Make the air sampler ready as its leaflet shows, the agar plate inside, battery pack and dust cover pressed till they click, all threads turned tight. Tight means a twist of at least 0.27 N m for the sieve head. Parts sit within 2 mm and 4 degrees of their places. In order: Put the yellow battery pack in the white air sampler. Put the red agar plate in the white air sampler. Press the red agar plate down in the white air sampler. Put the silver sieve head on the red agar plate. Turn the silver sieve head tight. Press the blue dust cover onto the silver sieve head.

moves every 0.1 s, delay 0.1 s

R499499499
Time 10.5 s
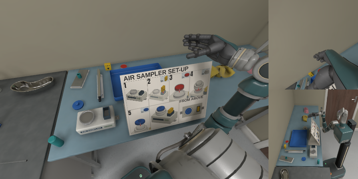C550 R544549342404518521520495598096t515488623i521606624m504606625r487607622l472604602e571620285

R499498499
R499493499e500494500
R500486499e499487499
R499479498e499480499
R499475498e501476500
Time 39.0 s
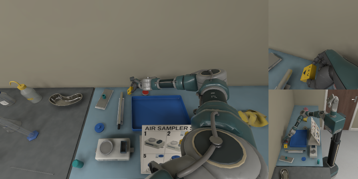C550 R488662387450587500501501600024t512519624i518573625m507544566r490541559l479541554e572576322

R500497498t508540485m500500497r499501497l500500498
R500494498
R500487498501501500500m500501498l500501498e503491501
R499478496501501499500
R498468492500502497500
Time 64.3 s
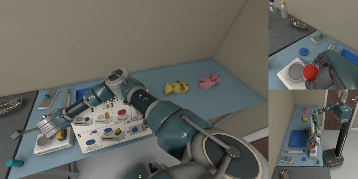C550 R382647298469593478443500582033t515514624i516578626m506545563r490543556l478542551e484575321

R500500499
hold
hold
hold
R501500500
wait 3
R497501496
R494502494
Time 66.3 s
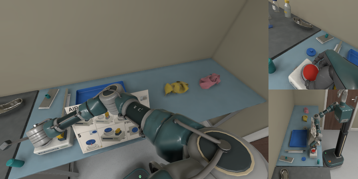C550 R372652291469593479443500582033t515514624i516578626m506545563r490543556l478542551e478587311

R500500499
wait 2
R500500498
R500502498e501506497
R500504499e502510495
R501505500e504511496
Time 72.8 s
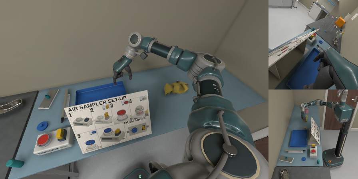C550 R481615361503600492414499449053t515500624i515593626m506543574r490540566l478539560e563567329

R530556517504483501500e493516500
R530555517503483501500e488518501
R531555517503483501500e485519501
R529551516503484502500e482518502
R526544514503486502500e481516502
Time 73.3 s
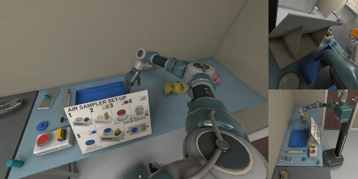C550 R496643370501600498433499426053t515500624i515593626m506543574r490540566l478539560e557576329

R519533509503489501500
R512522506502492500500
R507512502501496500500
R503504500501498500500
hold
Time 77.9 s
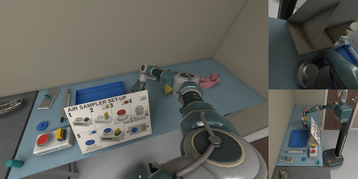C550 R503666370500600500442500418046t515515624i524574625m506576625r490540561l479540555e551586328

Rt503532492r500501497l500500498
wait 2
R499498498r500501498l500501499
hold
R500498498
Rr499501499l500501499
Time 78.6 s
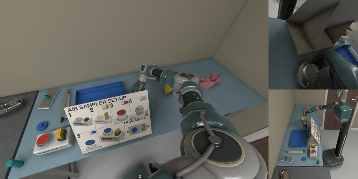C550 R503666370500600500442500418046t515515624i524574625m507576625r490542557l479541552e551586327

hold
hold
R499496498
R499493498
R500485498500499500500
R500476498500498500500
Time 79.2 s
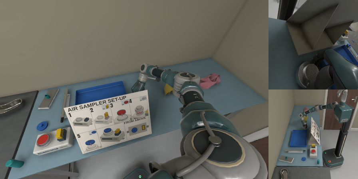C550 R503665370500600500443500418046t515515624i524574625m507576625r490542556l478542551e552584328

R500462498500494500500e508482504
R499452497500490500500e507478505
R499443498500487500500e504474507
R499439498500484500500
R499435498499482500500
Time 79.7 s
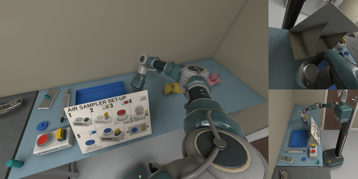C550 R503643370500600500456500410046t515515624i524574625m507576625r490542556l478542551e557574330

R499434498499481500500
R499434498499481500500
R499435498500481500500t504532492r500501500e490470508
R499438497500482500500e491458507
R499443497500483500500
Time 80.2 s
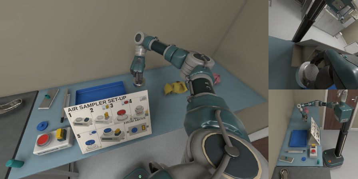C550 R503611370499600500487500401046t516515624i524574625m507576625r490543556l478542551e554559333

R498448495500484500500e488444502
R497453488500483500500e490439498
R496456479500483500500e496444493
R495468465500482500500e505465492
R493481454500482499500e511483493
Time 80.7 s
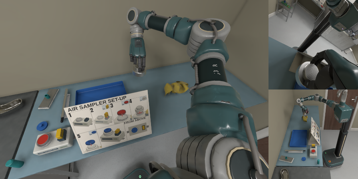C550 R502587365499600500517500401046t516514624i524574625m507576625r490543556l478542551e553533331

R492492445500481499500e514494494
R490497440499482500500e512497495
R489499437499482500500e509498496
R489501437500482500500e503498498
R489507440500482500500e498498500
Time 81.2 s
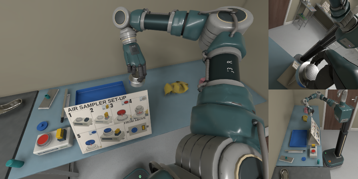C550 R498584337500600500548500412046t516514624i524574625m507576625r490543556l478542551e558530329

R490516445499482500500e493501503
R491528453499482500500e488505506
R492539460500481500500e483511509
R494549466500481500500e480517511
R495552470500482500500e476519511
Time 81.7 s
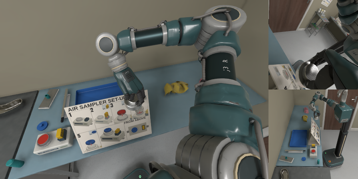C550 R495597313501600501573500432046t516514624i524574625m507576625r490543556l478542551e551533332

R496549474499484500500e475519510
R496540478500487501500e476517507
R497528484500491501500
R498517489500494501500t501532492
R499507494
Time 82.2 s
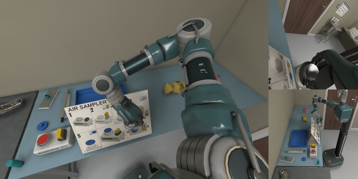C550 R494617303500600500587500451046t516514624i524574625m507576625r490543556l478542551e540540336

R500502497500499500500
hold
hold
hold
B500502499
B499508498
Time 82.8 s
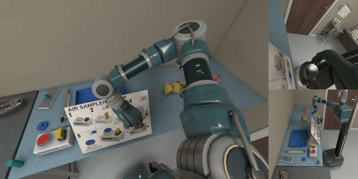C550 R493619302500600500588500452046t515514624i524574625m507576625r490543556l478542551e540541336

B498516496
B497525494
B497534491
B496542489
B495549487
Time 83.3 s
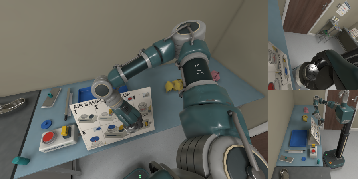C550 R493618302500600500588500452046t515514624i524574625m507576625r490543556l478542551e539541335

B495555485
B495560483
B494565482
B493569481
B493572480
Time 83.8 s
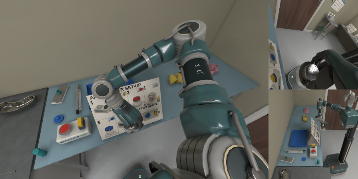C550 R493619302500600500588500452046t515514624i524574625m507576625r490543556l478542551e539541335

B493575480
B493576480
B493576479
B494575479
B494574480
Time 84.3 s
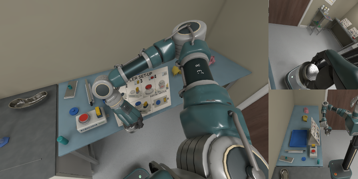C550 R493619302500600500588500452046t515514624i524574625m507576625r490543556l478542551e540541336

B494572481
B494568482
B494563483
B494557484
B495551486
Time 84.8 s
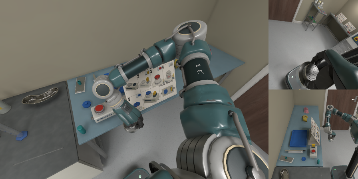C550 R494619302500600500588500452046t515514624i524574625m507576625r490543556l478542551e541541336

B496545488
B496537490
B497529491
B498521494
B499513496
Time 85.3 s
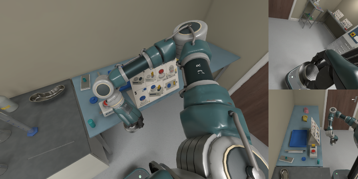C550 R494619302500600500588500452046t515514624i524574625m507576625r490543556l478542551e541541336

Rt503532492
hold
hold
hold
hold
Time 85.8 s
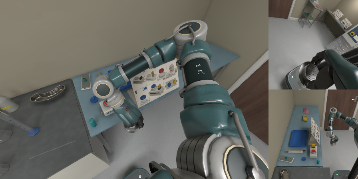C550 R493619302500600500588500452046t516514624i524574625m507576625r490543556l478542551e540541336

R494501502
R489503509500501500500
R480507520500502500500
R472510529500503500500
R463514538501503500500e470507502
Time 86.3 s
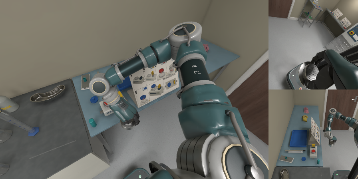C550 R486621310500600499587500450046t516514624i524574625m507576625r490543556l478542551e535543337

R458516542501503500500e463508501
R456518544501504500500e461513500
R456519545501504500500e459518498
R456519546501504501500e457519495
R457518545501503501500e452521492
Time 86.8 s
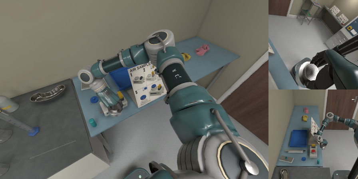C550 R464631332501600499583499444046t516514624i524574625m507576625r490543556l478542551e515550336

R461516540501503501500e452521488
R466513534502503500500
R476509524
R485505515
R493502506501500501500
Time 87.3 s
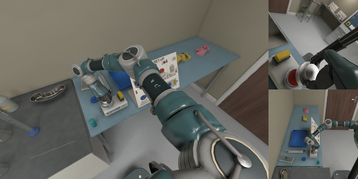C550 R450638347501600500581499441046t516514624i524574625m507576625r490543556l478542551e496559330

hold
R500499499
hold
hold
hold
R501502500
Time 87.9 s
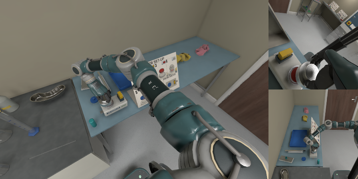C550 R449638348500600500581500441046t516514624i524574625m507576625r490543556l478542551e495560329

R502506502
R504512506
R505515508
R505515507
R504513504
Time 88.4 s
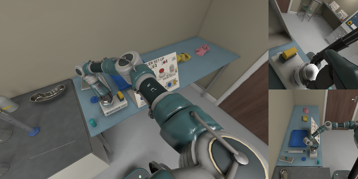C550 R450644352500600500581500441046t516514624i524574625m507576625r490543556l478542551e494564328

R502508501
R501504499
R500501498
hold
hold
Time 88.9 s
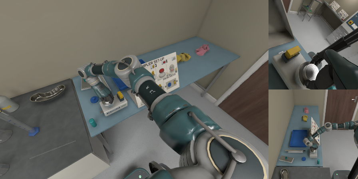C550 R451647352500600500581500441046t516514624i524574625m507576625r490543556l478542551e493566327

hold
R500500498
R500501498
R500503498
R500503498
R501504498
R501504498
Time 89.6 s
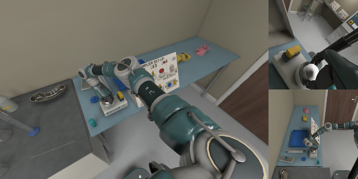C550 R451648352500600500581500441046t516514624i524574625m507576625r490543556l478542551e493568327

R501504497
R500499498
R501498498
hold
R501499497
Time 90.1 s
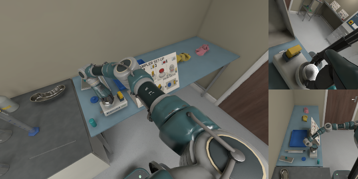C550 R451648353500600500581500441046t516514624i524574625m507575624r490543556l478542551e493568327

hold
hold
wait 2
R501499497e499507499
Re500510499
R501499497500504500500
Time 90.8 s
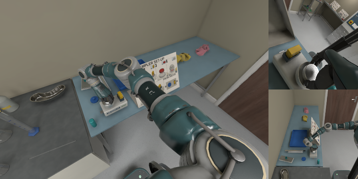C550 R451648353500600500581500441046t516514624i524574625m507575624r490543556l478542551e494569327

R501499497500514500500
R501499497500526500500
R501500498500541500500
R501500498500551500500
R501500499500556500500
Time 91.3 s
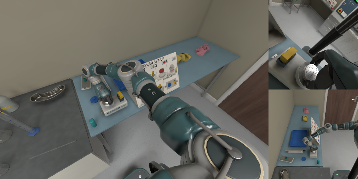C550 R451648352500600500549500413046t515514624i524574625m507575625r490543556l478542551e499573329

R501500499500557500500e546504514
R501500500500557500500
R501500500500557501500
R501500501500557501500e563499507
R502500502500557501500
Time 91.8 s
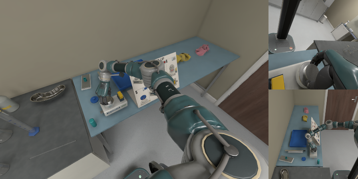C550 R450649352500600500456500410046t514515624i524574625m507576625r490543556l478542551e526574335

R502500502500557500500
R502500502501555500500e546486499
R503500502501546501500t505530493i497481496
R503500502501538501500
R503500502501534500500
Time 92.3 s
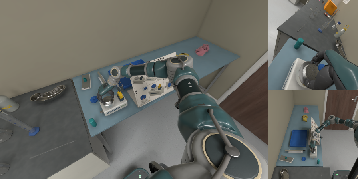C550 R450649352500600499403500476046t516516624i524576625m507577625r490543556l478542551e545568335

R503500501500531500500
R503500500500528500500
R504500500500526500500e503495500
R504500499500525499500e510515496
R504501499500528499500e513529493
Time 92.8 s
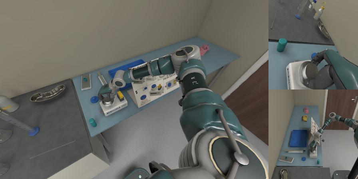C550 R450649352499600499403500526046t517516624i523577626m507578625r490543556l478542551e548563335

R504502499501536498500e509541490
R505501500501545499500t500528493i498478495m499483495
R505501500501552499500
R505502500500556499500
R505502499500557499500e463523499
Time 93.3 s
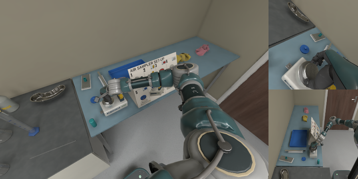C550 R450649352499600499443500582046t518517624i524577626m506578625r490543556l478542551e546580331

R505502499500557498500e456520498
R505502499500557498500e451516497
R505501498500558498500t497529493m500484496e450514495
R505501498500557498500e451515492
R504501497500555498500t496531492i498481495e454516488
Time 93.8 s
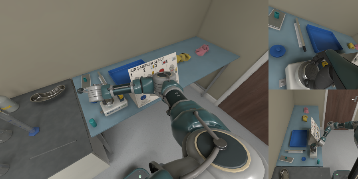C550 R450648353498600500537501593046t519515625i524575626m507576625r490543556l478542551e524588329

R504501496500537498500e469511490
R504501496500517498500
hold
hold
R500499498500500500500
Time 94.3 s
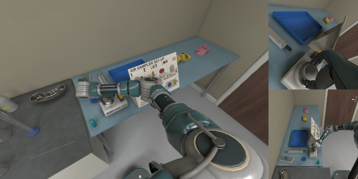C550 R450649353499600501572500569046t517514625i525574625m507575625r490543556l478542551e516591326

hold
hold
hold
R500499498500500500500
hold
R500499498
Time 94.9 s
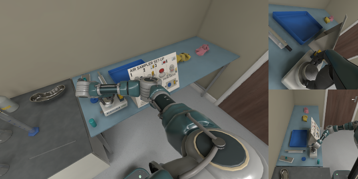C550 R450649353498600501573501569046t516514625i524574625m507575625r490543556l478542551e515591327

hold
hold
R500499498
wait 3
Rt499520497i498490498m500492498
R502500496500500499500t500503500i500498500m500498500
R504501495t500499500i500501500m500501500
Rt500499500i500501500m500501500
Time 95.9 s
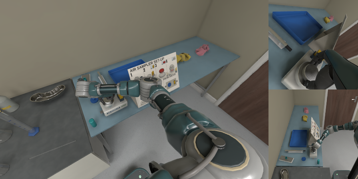C550 R450649353499600501573500569049t517512625i525575626m507576625r490543556l478542551e515591327

R503501496499499499500t499499500i500502500m500502500
R501500498t499499500i500502500m500503500
Rt499495500i499508500m500507500r500498502l500499502
Rt498492499i499511500m499510500r500497504l500499503
Rt499495499r500498507l501497504
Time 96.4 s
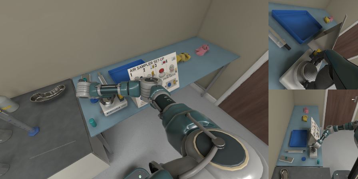C550 R451649353500600500572500569063t516506625i524584626m507584625r490541558l478541552e515591327

Rt499499500i500504500l501499505
Rr500500504
Rr500500502l500500503
Rt500501500r500500502
Rr500500502l500500502
R500498499501497500500
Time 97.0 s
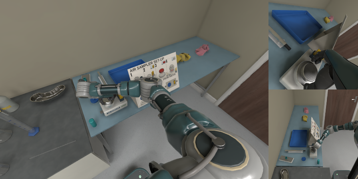C550 R451649353500600500572500569067t515506624i524588626m506588625r490540565l478539558e515591327

R500498499501490500500
R500497499500479500500
R500498499500463500500
R500499499500451500500e539483511
R500500498500446500500
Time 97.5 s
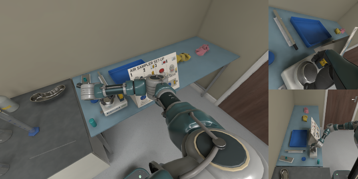C550 R451649353500600500533500594067t515506624i524588626m506588625r490540566l478539559e526587330

R500499498500445500500
R500499498500445500500e546480504
R500498499500445500500
R499499499499445501500
R499499499499447501500e527477501
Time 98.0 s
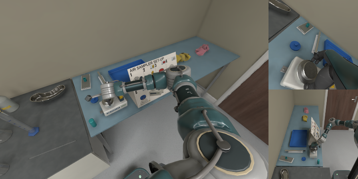C550 R450648352501600499442501581067t515506624i524588626m506588625r490540566l478539559e546578332

R499499499500454501500e514472504
R499498499500461501500
R499498500500465501500
R499498500500468501500
R499498500500471501500
